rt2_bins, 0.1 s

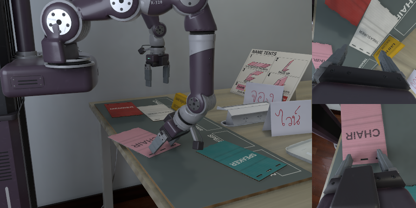R 329 -190 31, -29 57 -77, 89 46 1, 76. L 438 164 163, 0 0 -100, 92 40 0, 94. Base. Camera 29 -977 400, 32 91 -27, 94 -33 0

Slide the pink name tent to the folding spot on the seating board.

0 128 130 128 128 128 140 49 128 128 128 128 128 128 0 128 128 128
